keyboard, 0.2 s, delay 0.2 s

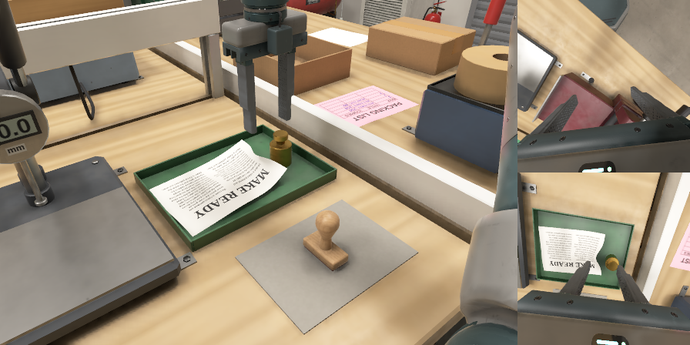R 5 305 602, 0 100 0, 81 0 59, 63. L -464 165 38, 0 100 0, -17 0 -99, 128. Camera 409, -2 57 82, 100 3 0

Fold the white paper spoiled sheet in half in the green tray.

R> d11 f18 w6 x5
